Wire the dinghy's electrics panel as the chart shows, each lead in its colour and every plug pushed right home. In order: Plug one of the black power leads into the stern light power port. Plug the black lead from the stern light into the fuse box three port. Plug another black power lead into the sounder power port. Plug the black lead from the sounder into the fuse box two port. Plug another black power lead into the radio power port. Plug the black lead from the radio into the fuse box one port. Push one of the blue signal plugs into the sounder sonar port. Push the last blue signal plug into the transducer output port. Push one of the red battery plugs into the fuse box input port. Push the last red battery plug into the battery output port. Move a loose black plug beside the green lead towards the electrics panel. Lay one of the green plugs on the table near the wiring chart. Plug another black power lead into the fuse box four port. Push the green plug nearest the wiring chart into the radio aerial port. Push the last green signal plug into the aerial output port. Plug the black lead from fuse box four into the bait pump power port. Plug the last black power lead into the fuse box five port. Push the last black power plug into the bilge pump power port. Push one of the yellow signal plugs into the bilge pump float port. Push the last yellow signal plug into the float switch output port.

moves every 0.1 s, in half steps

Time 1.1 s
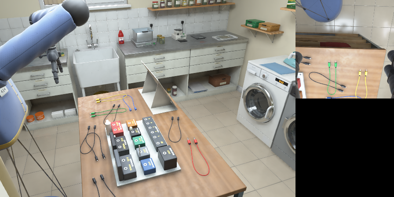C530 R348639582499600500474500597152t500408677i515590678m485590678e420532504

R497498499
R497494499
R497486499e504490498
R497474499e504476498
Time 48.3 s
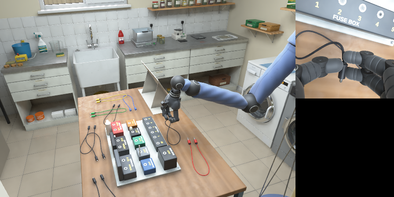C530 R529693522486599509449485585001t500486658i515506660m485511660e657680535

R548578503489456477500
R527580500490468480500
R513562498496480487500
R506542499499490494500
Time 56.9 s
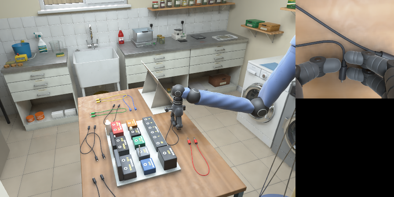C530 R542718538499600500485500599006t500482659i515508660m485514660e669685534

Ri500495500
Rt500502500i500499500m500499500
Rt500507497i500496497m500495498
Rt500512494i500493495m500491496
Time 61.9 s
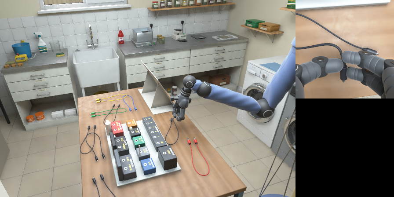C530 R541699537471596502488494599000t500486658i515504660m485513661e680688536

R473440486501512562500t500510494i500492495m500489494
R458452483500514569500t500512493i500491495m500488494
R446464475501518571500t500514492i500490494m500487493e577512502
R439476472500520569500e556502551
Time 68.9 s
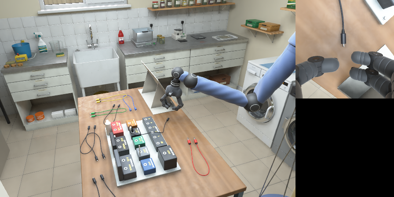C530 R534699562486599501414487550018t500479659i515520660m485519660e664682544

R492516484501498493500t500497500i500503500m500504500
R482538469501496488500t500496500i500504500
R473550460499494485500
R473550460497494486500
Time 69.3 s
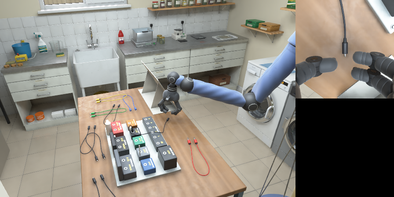C530 R531707557494600501412494547024t500476659i515523660m485523660e658680543

R480546468497496490500
R490538480497498495500
R497532490
R501524497
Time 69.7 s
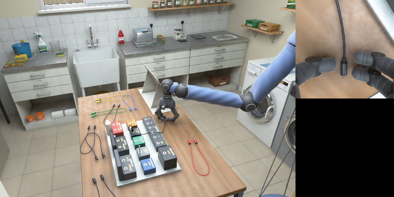C530 R527717552500600499411500545026t500475659i515523660m485523660e654678540

R504512498
hold
R502500499
hold
Rt500506500i500496500m500496500
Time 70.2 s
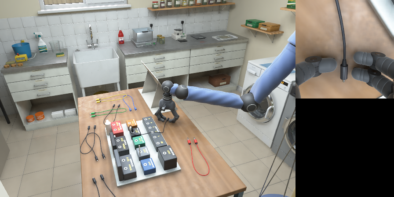C530 R527718552500600499411500545025t500475659i515523660m485523660e655678539

Rt500507500i500495500m500495500
hold
Ri500495500m500495500
Rt500502500i500495500m500496500
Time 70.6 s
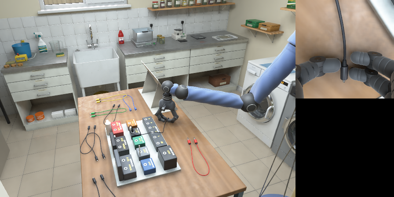C530 R527718552499600499411500545013t500482658i515518660m485517660e655678539

Rt500502500m500496500
Rt500503500i500495500m500496500
Rt500500501i500495500m500496500
Rt500498500m500501500
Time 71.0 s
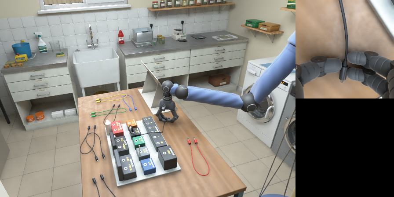C530 R527718552499600499411500545007t500483659i515512660m485514660e655678539

Ri500495500
Ri500495500m500502500
Ri500495500
Ri500495501
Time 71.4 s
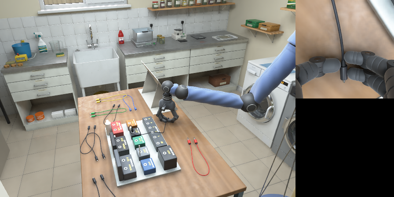C530 R527718552499600499411500545007t500482658i515508660m485516659e655678539

Ri500495500
Rt500501500i500501500
Rt500506498i500497498m500496499
R504500498502500499500t500511495i500494496m500492497
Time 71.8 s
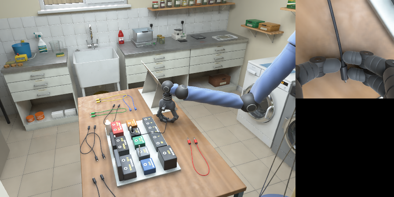C530 R527718552499600499411500545005t500483658i515506659m485516659e655678539

Rt500514493i500490494m500489495
R502498499t500513493m500489495
Ri500491495m500489495
hold
Rt500508496i500493497m500491497
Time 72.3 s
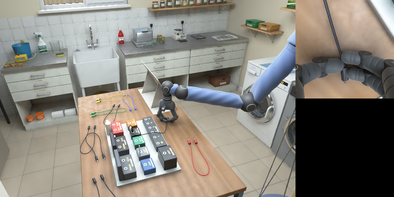C530 R527718552500600500411500545000t500486657i515504659m485515659e655678540

Ri500494497
Rt500509495i500493496m500490496
Rt500511494i500492495m500489495
Rt500512493i500490494m500488494
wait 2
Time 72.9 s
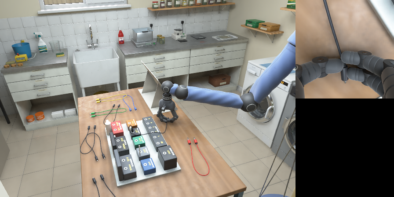C530 R527718552500600500411500545000t500486657i515503659m485514660e655678540

hold
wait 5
R504488498
R504478498
R504464498500500504500t500510495i500494496m500490496
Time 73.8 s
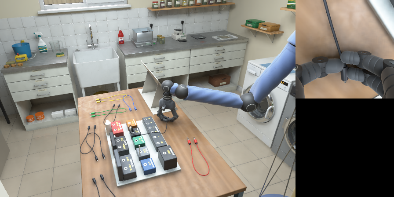C530 R527717552500600500411500545000t500486657i515503659m485514660e655678540

R505456497500500509500t500509496i500494497m500491497
R505454497502500513500
R505456497503500516500
R505452496503504519500
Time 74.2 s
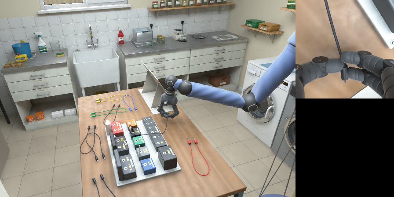C530 R528707552490600501411491545000t500486658i515503660m485514661e659680541

R500442491503508519500
R494420487503516519500
R488400486502524521500
R486384485501532524500t500510494i500492495m500489494
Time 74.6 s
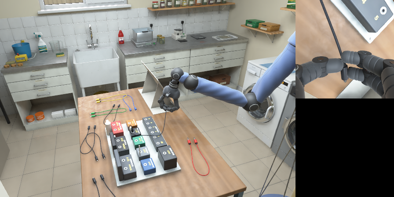C530 R526690550475597505420476555000t500486658i515503660m485514661e660680545

R485378483498538528500t500512493i500491494m500488494
R480378478493540537500t500513493i500490494m500487494
R473382468489540546500t500513492m500487493
R464404453482536558500
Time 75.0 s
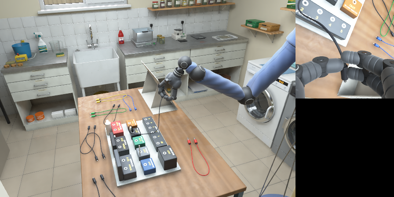C530 R520664545452587513449461577000t500486658i515503660m485514661e657676559

R456428442477532567500t500514492
R462460445479520557500m500487493
R470484457483510542500e560548364
R476500460484506535500e564544357
